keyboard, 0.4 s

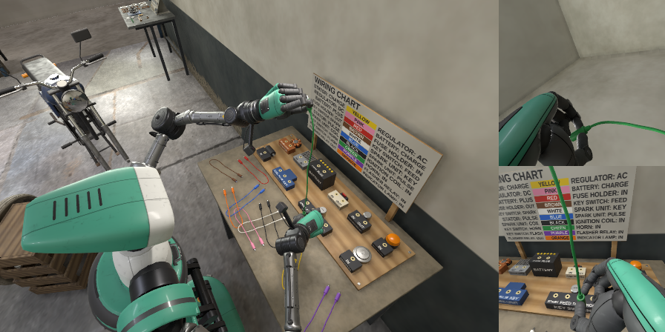R 128 785 506, -12 73 68, 95 -13 30, 3, tips 18 33 106, 19 58 109, 6 44 66, -10 40 58, -22 40 53. L 128 363 547, 100 0 5, -3 77 64, 0, tips 18 -37 105, 19 -57 107, 7 -45 63, -10 -43 56, -22 -41 51. Base. Camera 984, -6 72 69, 100 8 0

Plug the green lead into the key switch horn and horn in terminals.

R> z9 thumb 0 -5 0 index -1 7 -1 middle 0 0 5 ring 0 0 4 little 0 0 2
